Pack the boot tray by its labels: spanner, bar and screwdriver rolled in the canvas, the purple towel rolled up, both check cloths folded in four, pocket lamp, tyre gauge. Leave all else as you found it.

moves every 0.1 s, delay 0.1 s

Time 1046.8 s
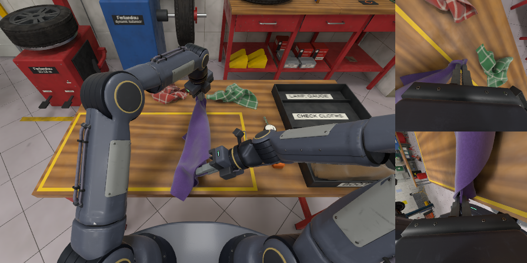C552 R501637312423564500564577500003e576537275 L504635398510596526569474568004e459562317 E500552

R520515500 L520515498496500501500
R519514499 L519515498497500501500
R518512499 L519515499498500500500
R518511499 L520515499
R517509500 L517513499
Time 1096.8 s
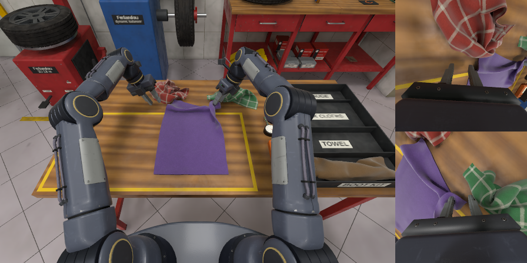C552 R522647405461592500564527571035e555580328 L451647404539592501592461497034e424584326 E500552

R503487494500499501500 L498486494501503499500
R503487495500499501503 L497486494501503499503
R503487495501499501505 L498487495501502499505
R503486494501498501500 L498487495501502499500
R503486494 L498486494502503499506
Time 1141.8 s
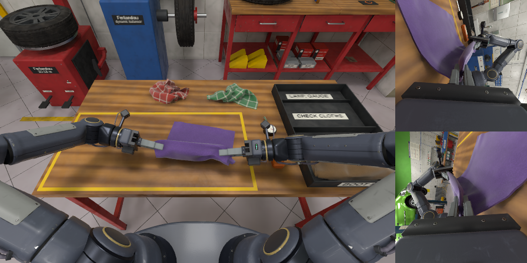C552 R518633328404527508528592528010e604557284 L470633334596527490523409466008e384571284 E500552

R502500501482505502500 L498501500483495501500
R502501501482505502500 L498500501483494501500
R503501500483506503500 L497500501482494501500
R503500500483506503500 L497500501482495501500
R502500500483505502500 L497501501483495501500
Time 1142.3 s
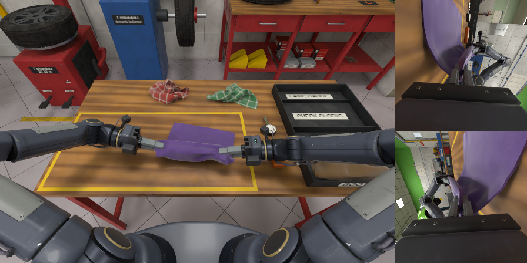C552 R518634329403525509524597494010e603557286 L470634334596524490525403501008e386570286 E500552

R502501501483505502500 L497501501483495502500
R503502501482505501500 L498501501483495502500
R503501500482505501500 L498501501483495502500
R502501500482505501500 L497501501482495503500
R502501500483505501500 L497501501482495503500
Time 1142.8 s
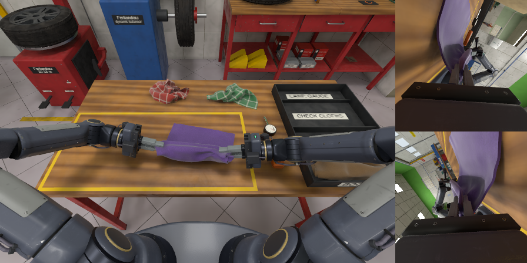C552 R517634330403524509518590461010e601557287 L470634335597523490525409534008e388568288 E500552

R503501501483505501500 L498502500483495502500
R503501500482505501500 L498502500482495502500
R502502500482505501500 L497501500482496503500
R502502500482505502500 L497501501482496503500
R503501501482505502500 L498501501482495503500
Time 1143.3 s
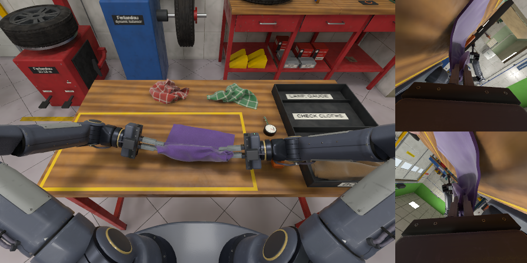C552 R517635331403524509512573433010e600556288 L470635335597523490524427564008e391567290 E500552

R503501501482505501500 L498501500483495503500
R503502500482505501500 L497501500483495503500
R503502500483505501500 L497502501482495502500
R502502500483504501500 L497502501482495502500
R502502500484504501500 L497502500484496503500
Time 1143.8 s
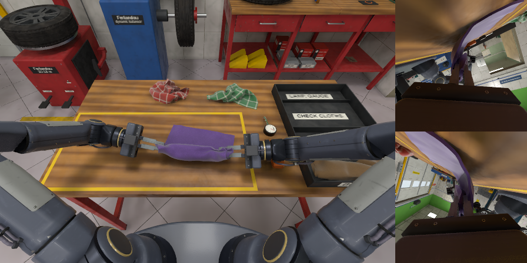C552 R517635331403523510502548412010e598556290 L470635336597523490520453586008e393565292 E500552

R502501499486504500500 L497502500487496503500
R502501499489503500500 L498501500490497502500
R502501499492502500500 L498501500493498501500
L498501500496499501500
hold
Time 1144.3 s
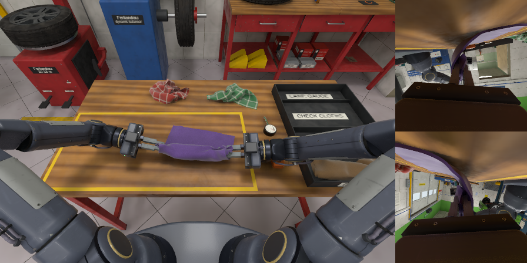C552 R517636332403524510496526404009e597556291 L470636337597523490516474595008e395564293 E500552

hold
R502501499496501500500 L497499500497499501500
R502500500492502500500 L497499500492498502500
R503500500488503500500 L498500501488496502500
R503500500484504501500 L498500501485496503500
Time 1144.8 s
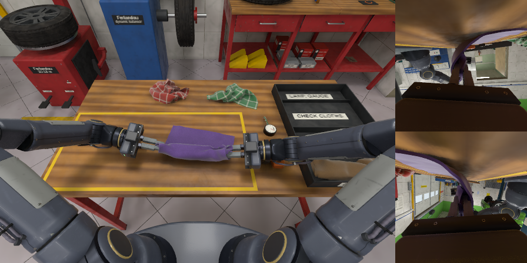C552 R517636332403524510495520402009e597556291 L470636337597523490515481597008e395564293 E500552

R503500500483504501500 L497500501483496503500
R503500500482505501500 L497500501482495503500
R502501500482505501500 L498500500482495503500
R502501500482504501500 L498500500483496502500
R503500500483504501500 L497500501483496502500
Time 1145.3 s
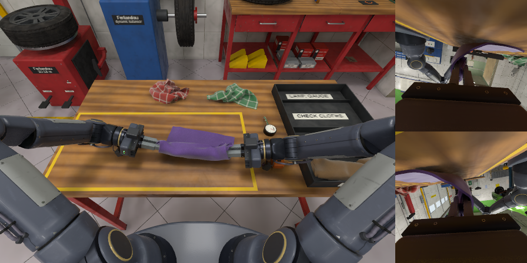C552 R518636333403524510487488402009e595555292 L470636338597524490507512599008e398563295 E500552

R503500501483505501500 L498500501482495503500
R503500501482505501500 L498500500482495503500
R503501500482504501500 L498500500483496502500
R502500500483504501500 L498500501483496502500
R502500499483504501500 L498500501483495503500
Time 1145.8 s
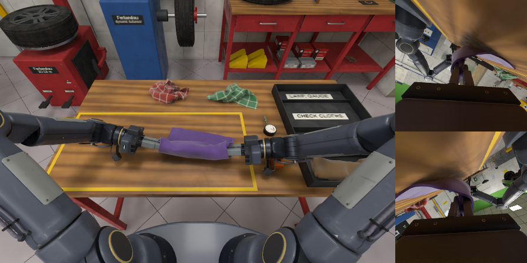C552 R518636334403524510480456412009e594554293 L469636338597523490499543590008e400562296 E500552

R502500499482504501500 L498500500482495503500
R502500500483505501500 L498500500482496503500
R502501500483505501500 L497500501483496503500
R502501499482505501500 L497501500483495503500
R501501500482504501500 L498501500483495503500
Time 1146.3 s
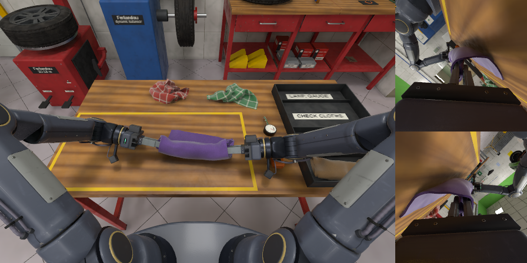C552 R518636334404524510475430433009e592554294 L469636339597524490490570571008e403560297 E500552

R501501500483504501500 L498501500483495503500
R502502499483504500500 L498501500483495503500e501500501
R502502499483505500500 L499501500483495503500
R501502500483505501500 L498502500483496503500
R501502500483504501500 L498503500483496503500
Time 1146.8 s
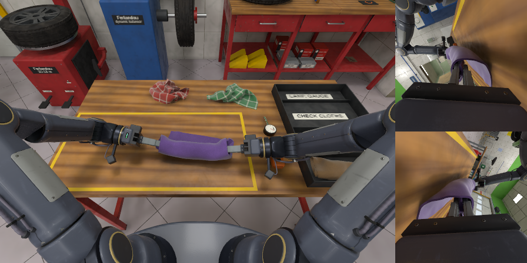C552 R518637335404526510472412461009e590553294 L469637340596525491481588544008e404560298 E500552

R501502499482504501500 L499503500482495503500
R501502499482505501500 L499503500482495503500
R501503499483505501500 L499502500483495503500
R501503500483504500500 L499502501483495503500
R501503500483504500500 L499503500483496503500
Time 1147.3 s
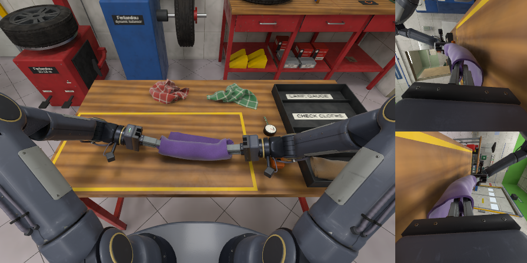C552 R518639335404527510473404494009e589553296 L469638340596527491474596511008e406559300 E500552

R501503500482505500500 L499504500483495503500
R501504500482506500500 L499505500483494504500
R501504500483506499500 L499505500483494505500
R500505500483505499500 L499505500483495505500
R500506500483505499500 L499506500483495505500
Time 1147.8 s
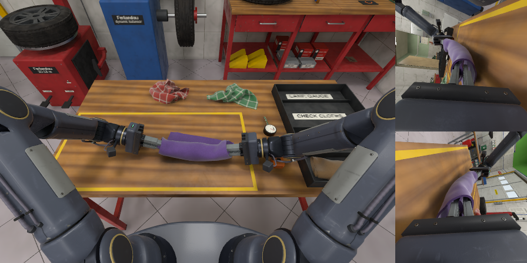C552 R518641336405530510474407528009e587553297 L469641341595529491469593478008e409559301 E500552

R500506500485505499500 L499506500485495505500
R501505499487504499500 L500504499488496504500
R501504499490503499500 L500503499491497503500
R501503500493502499500 L499502500493497502500
L499501500
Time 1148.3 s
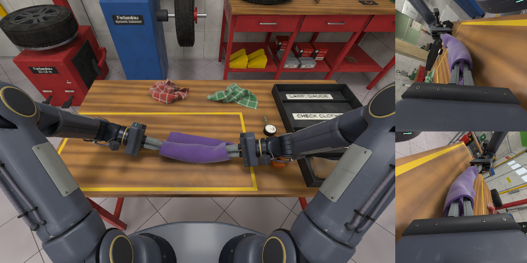C552 R518643336406533510476418552009e585553299 L469643341594534490466582455008e412558303 E500552

hold
R501499498499500500500 L500499499499500500500
hold
hold
R500500499500500500514
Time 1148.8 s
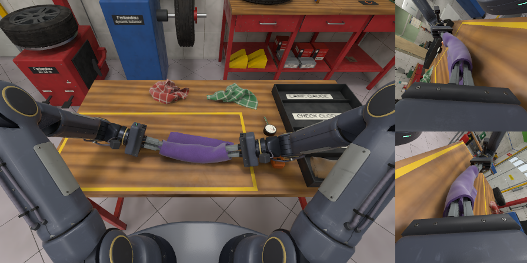C552 R518644336406534509477420556009e585553299 L469644341594534491466580450008e412559303 E500552

R500500499500500500510
R501499499
hold
hold
hold
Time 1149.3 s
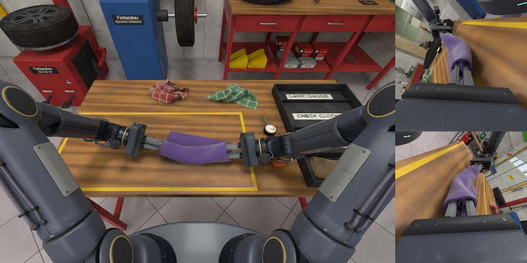C552 R518644336406534509476420556019e585553299 L469644341594534491466580450008e412559303 E500552

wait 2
R505499499502499499500
R510498498504499497500
R516497498506498496500
R519496497507497496504
R519495497508496494500
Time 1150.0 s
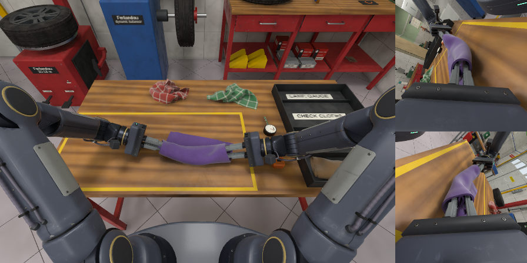C552 R523643336408538509472418550019e585551296 L469644341594534491466580450008e412559303 E500552

R516494497509495492500
R514493497510494491500
R513493497509494491500
R511494498508495491500
R509495499507496492500
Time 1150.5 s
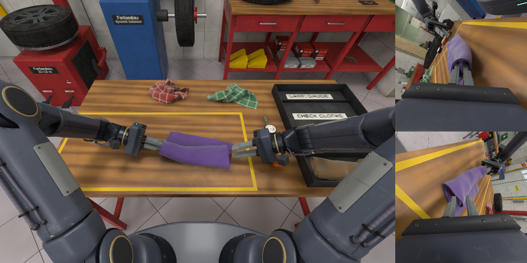C552 R531640334413549508456416533023e584546288 L469644341594534491466580450008e412559303 E500552

R507496498506497495505
R506497498504498497500
R504498499502499498500
hold
R499499499500500500497
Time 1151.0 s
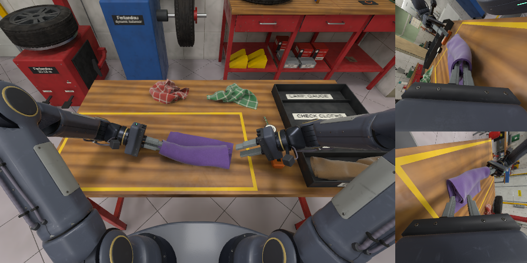C552 R535639334417556509447418523028e583543283 L469644341594534491466580450008e412559303 E500552

hold
hold
hold
hold
hold
R501500499516489498518
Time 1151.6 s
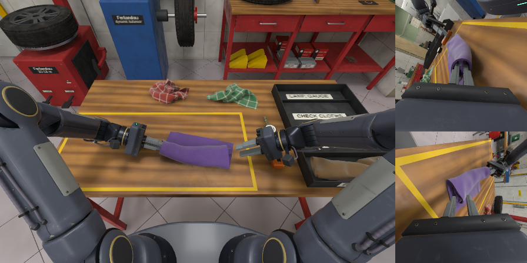C552 R535638334417556509447418523025e583542282 L469644341594534491466580450008e412559303 E500552

R501500499532478496536
R500499500537474496500
R500499500537475496540
R500499499538474496540
R500499498537475496540
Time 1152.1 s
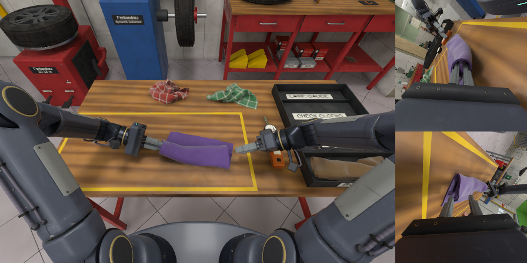C552 R535638334418556508447429453043e585543282 L469644341594534491466580450008e412559303 E500552

R500500500538475497535
R500500500538474497500
R500499500538474496500
R500499499535476496500
R500499498522485498500
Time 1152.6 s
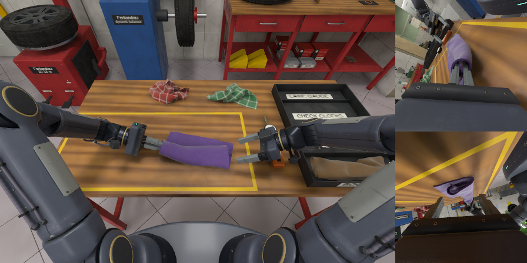C552 R535638335418556508481487403085e588544281 L469644341594534491466580450008e412559303 E500552

hold
hold
hold
R494503500500499499506
R488506501501498498518
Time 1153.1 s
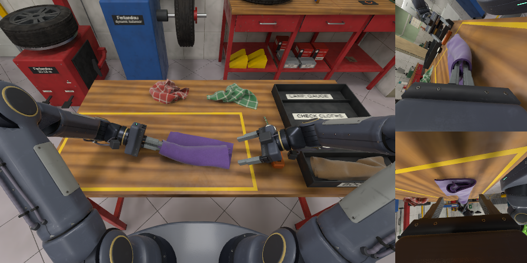C552 R535638334418556508490500401085e589545280 L469644341594534491466580450008e412559303 E500552

R482509501501498498500
R478512501501498498522
R478514501501498498500
R480514501501498499500
R483514500
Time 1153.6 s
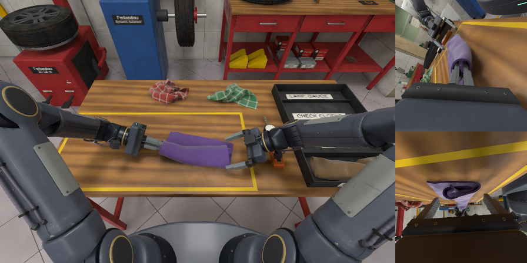C552 R525644335419559506494502400108e588547287 L469644341594534491466580450008e412559303 E500552

R485513500
R488510499
R492506499
R496502499
hold
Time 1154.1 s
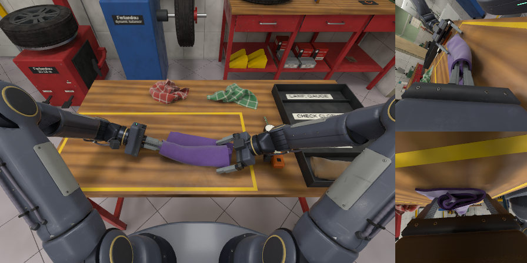C552 R518651336419559505495502400108e588551294 L469644341594534491466580450008e412559303 E500552

hold
R500500499
R500500499500500500490
R500499500
R500499501500500500480
R501500502
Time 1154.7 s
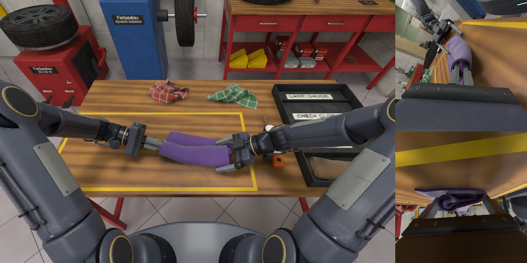C552 R517651336419559505495502400103e588552295 L469644341594534491466580450008e412559303 E500552

R501500501500500500490
R500500501
R500500501500500500490
R500499501
R500499501500500500490
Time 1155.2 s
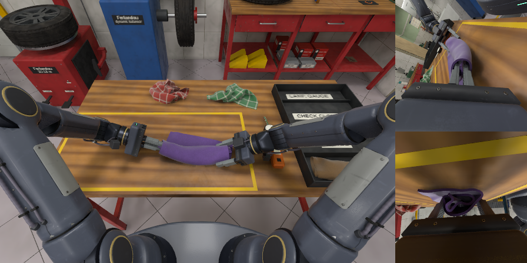C552 R517651337419559505495502400069e587552295 L469644341594534491466580450008e412559303 E500552

R501500501
R501500501501500500490
hold
R500499501500500500490
R500499501
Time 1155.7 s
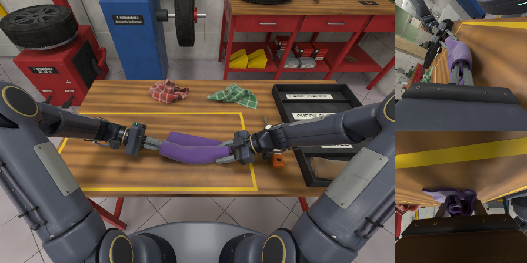C552 R518651338419559506495502400042e588552296 L469644341594534491466580450008e412559303 E500552

R500499501500500500490
hold
R501500500500500500490
R501500501
R500500501500500500490
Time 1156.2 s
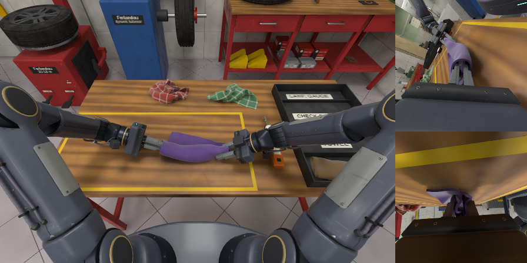C552 R518651339419559505495502400024e587552296 L469644341594534491466580450008e412559303 E500552

R500500501500500500490
R500500501500500500490
R500500501500500500490
R500500501500500499490
R500500501500501499490
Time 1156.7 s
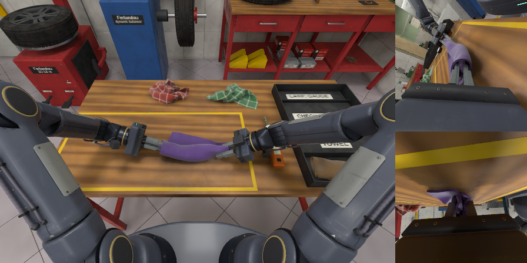C552 R517651340419559505495502400019e587553297 L469644341594534491466580450008e412559303 E500552

R501500500501501500491
hold
R500500500500500500500
hold
hold
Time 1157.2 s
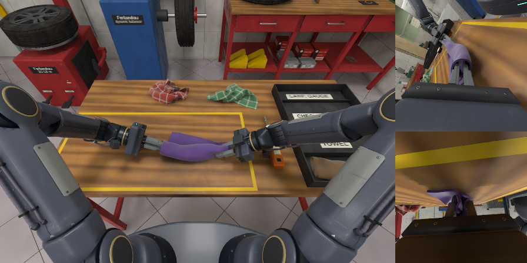C552 R518651340419559505495502400019e587553297 L469644341594534491466580450008e412559303 E500552

hold
hold
L500500499500500500514
L500500499500500500510
hold
L500499499
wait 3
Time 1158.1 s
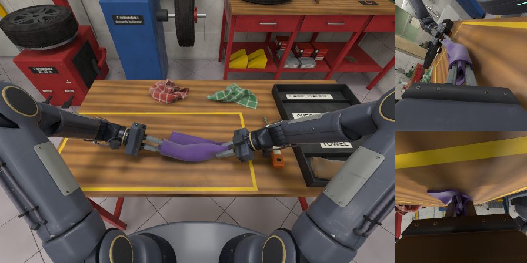C552 R518651340419559505495502400019e587553297 L469644341594534491466580450018e412559303 E500552

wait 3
L495499500502501501500
L489498501504502502500
L484496501506502502500
L480496501508503503505
L480496501510504504500
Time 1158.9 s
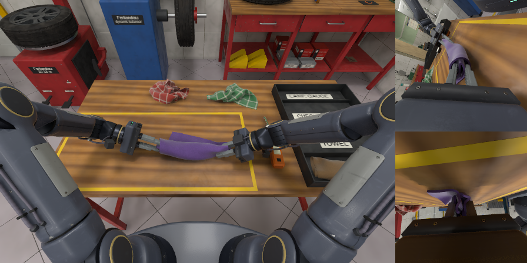C552 R518651340419559505495502400019e587553297 L464643342592537490462582457018e411558302 E500552

L483494501511505506504
L484493501511505507500
L485493500511506507504
L487493500510505507500
L490494500509504506500
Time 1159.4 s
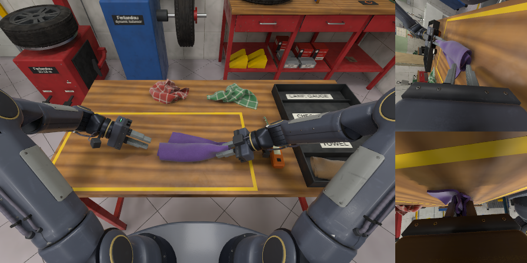C552 R518651340419559505495502400019e587553297 L455640343587548491451584476023e411553296 E500552

L492496500507504505500
L494497500504503503500
L497499500502501501500
L499499499
hold
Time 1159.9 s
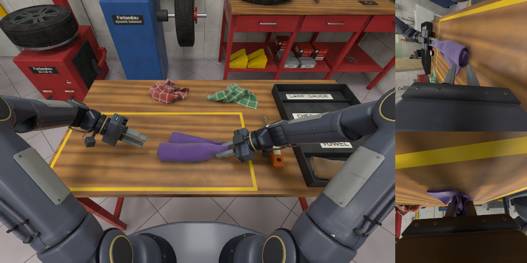C552 R518651340419559505495502400019e587553297 L451639343583556492444582488024e412551293 E500552

hold
L500500500516511499523
L500500500532521497540
L501499499538525496540
L501499499537525496540
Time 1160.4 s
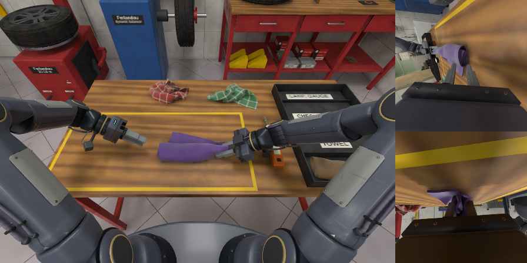C552 R518651340419559505495502400019e587553297 L451639343582556492446582517024e410551292 E500552

L500499499538526496540
L500499499537525496540e489505496
L500499499538525496540e488505495
L500500499538525496530
L501500499537525496500
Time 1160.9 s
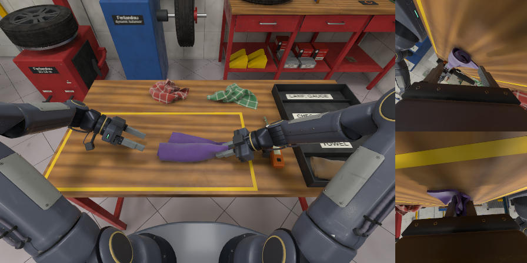C552 R518651340419559505495502400019e587553297 L451638343583556492482539590092e405553290 E500552

L501499499535524497500
L501499500522515498500
L501499499508505499500
hold
L500499499
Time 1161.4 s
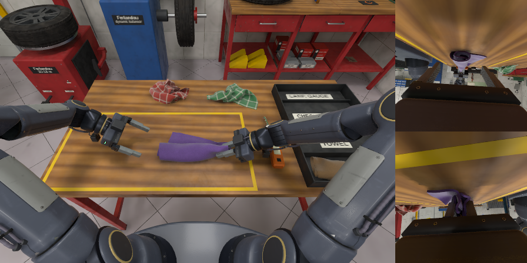C552 R518651340419559505495502400019e587553297 L451638343583556492510499600100e402554288 E500552

L501500499500500500503
L505502498501501501500
L510504497503501501496
L514506497505501501500
L517508496507501501491
L519509497508501501500
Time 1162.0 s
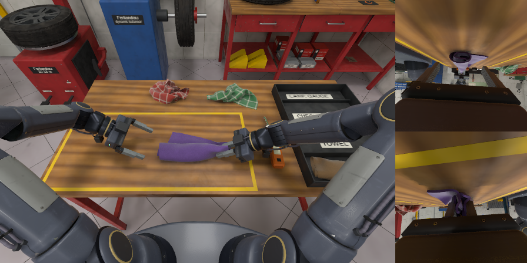C552 R518651340419559505495502400019e587553297 L455640342582557494511495599103e403554289 E500552

L520510497507501501491
L520510497504501501500
L519510497
L517509498
L514508499
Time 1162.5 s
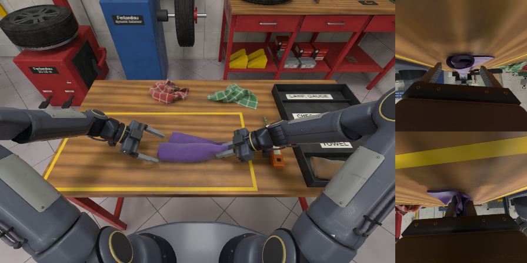C552 R518651340419559505495502400019e587553297 L466646341581559498513486598093e404555291 E500552

L511506499500500500503
L508504499
hold
L501500499501500500496
hold
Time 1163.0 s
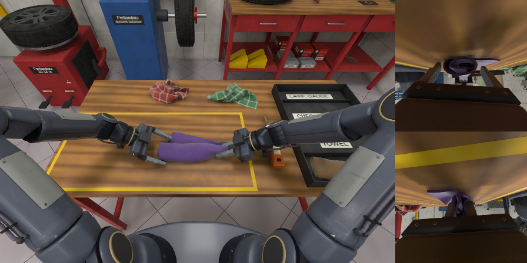C552 R518651340419559505495502400019e587553297 L471649341581559497513486598096e404557294 E500552

hold
hold
hold
hold
L500499499500500500489
L500500500
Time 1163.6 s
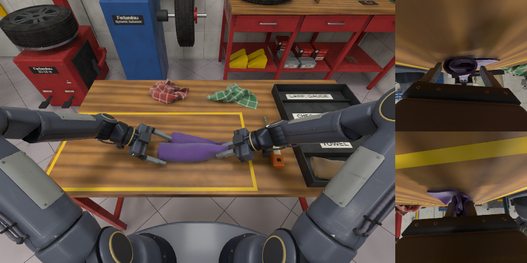C552 R518651340419559505495502400019e587553297 L471649341581559498513486598086e404556294 E500552

hold
hold
L500499499500500500490
hold
L501499500500500500490
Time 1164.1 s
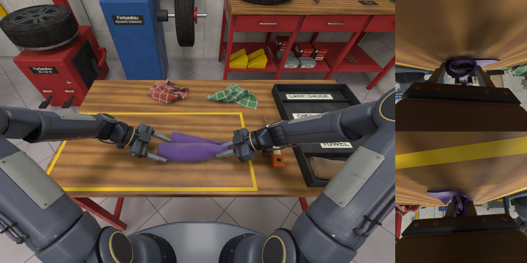C552 R518651340419559505495502400019e587553297 L471649341581559498513486598071e404557294 E500552

hold
hold
hold
L500500500500500500490
hold
hold
